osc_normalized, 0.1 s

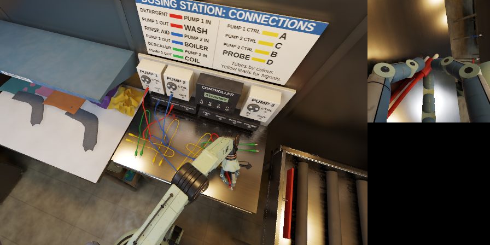R 438 -295 934, -63 -34 -70, -72 59 36, 13, tips 0 -15 146, 11 6 145, -15 8 146. Base. Camera 199 -141 1909, 44 20 -88, 38 -93 -2

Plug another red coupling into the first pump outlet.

[0.003, -0.002, -0.007, -0.016, 0.020, 0.000, 1.00, 0.000, 0.000, 0.000, 0.000, 0.000, 0.000, 0.000, 0.000, 0.000, 0.000, 0.000, 0.000]
